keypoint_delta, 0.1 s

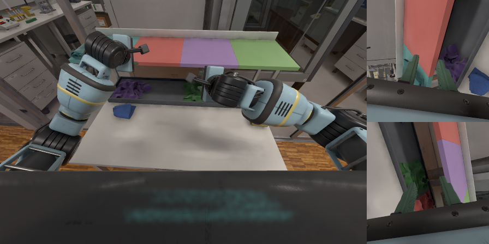R 73 306 453, -21 44 87, 7 -88 46, 45. L -203 259 554, 4 48 87, -8 87 -48, 35. Base. Head 0 52. Camera 1436, 0 78 62, 100 0 0

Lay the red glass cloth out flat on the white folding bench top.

R500500500 L500500500 B487466492 E500500
